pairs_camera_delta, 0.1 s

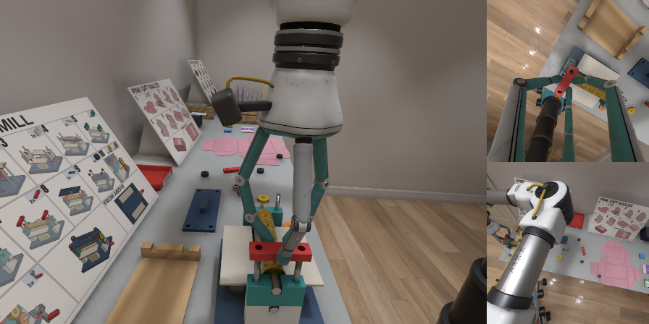R 45 101 306, -6 93 37, -3 -37 93, 20, tips 0 -20 199, 11 9 198, -11 9 198. Base. Camera 364, 5 -92 -38

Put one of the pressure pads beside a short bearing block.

position x=+1 y=+6 z=+3 rotation rx=-1.5 ry=-0.1 rz=+0.0 grip=-15 thumb thumb_x=+0 thumb_y=+7 thumb_z=-2 index index_x=-3 index_y=-4 index_z=-2 middle middle_x=+2 middle_y=-5 middle_z=-1 | base forward=+0 left=+0 turn_left=+0.0
